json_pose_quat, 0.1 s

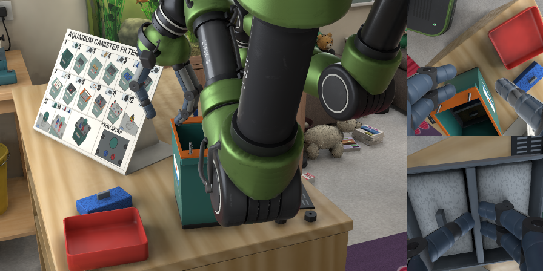R 538 -475 165, -4 6 -100, -61 79 7, 2, tips 0 -9 145, 12 10 146, -12 10 146. L 454 -63 296, 0 0 -100, 98 21 0, 40, tips 0 30 146, 12 -28 146, -12 -28 147. Base. Camera -134 695 672, 51 -76 -40, -83 -55 -2
{"right": {"position": [0.538, -0.475, 0.165], "rotation": [0.011, 0.321, -0.946, -0.033], "gripper": 0.002, "thumb": [0.000, -0.009, 0.145], "index": [0.012, 0.010, 0.146], "middle": [-0.012, 0.010, 0.146]}, "left": {"position": [0.454, -0.063, 0.296], "rotation": [0.000, 0.627, 0.779, 0.003], "gripper": 0.040, "thumb": [0.000, 0.030, 0.146], "index": [0.012, -0.028, 0.146], "middle": [-0.012, -0.028, 0.147]}, "base": [0.000, 0.000, 0.000]}

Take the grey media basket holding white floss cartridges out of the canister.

{"right": {"position": [0.529, -0.483, 0.102], "rotation": [0.008, 0.324, -0.945, -0.028], "gripper": 0.000, "thumb": [0.000, 0.012, 0.133], "index": [0.012, -0.008, 0.137], "middle": [-0.012, -0.007, 0.138]}, "left": {"gripper": 0.041}}
